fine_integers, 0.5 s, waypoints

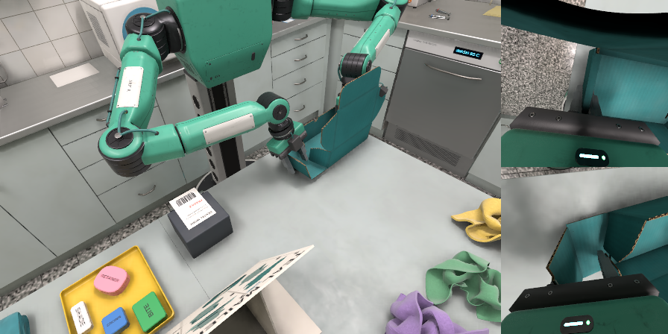R 515 -36 29, 21 25 -95, -13 97 23, 50. L 475 231 22, 9 -3 -100, 13 -99 4, 9. Camera 997 -459 625, -64 35 -68, 55 83 -10
51501,-3610,2936,-1570,28900,3542,5028,47543,23102,2167,30928,1989,1401,902

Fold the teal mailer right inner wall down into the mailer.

51596,-3026,2795,-1569,28891,3540,5003,47560,23080,1976,30872,2007,1476,406
